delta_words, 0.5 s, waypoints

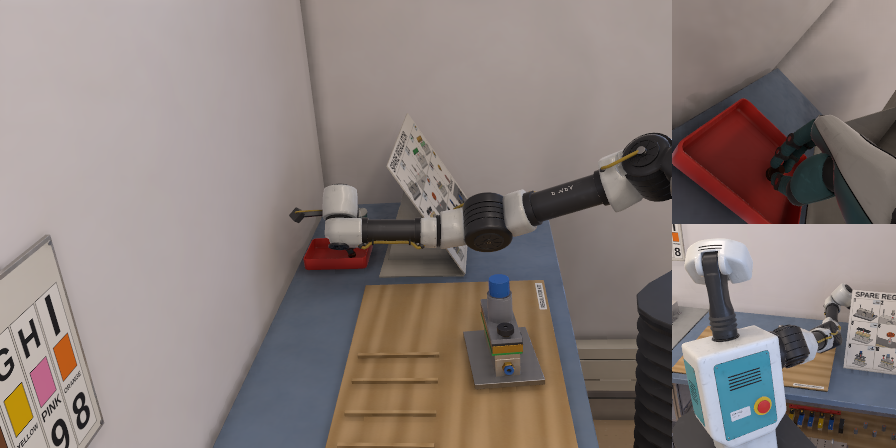R -54 742 1629, 8 97 21, 3 -21 98, 4, tips 14 36 124, 24 53 125, 6 56 125, -11 43 56, -22 42 51. Base. Camera 776, -4 39 92, 99 12 0

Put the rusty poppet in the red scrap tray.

R right 0 open 21t501491500i500513500m500511500r500498506l500498504 B500500500
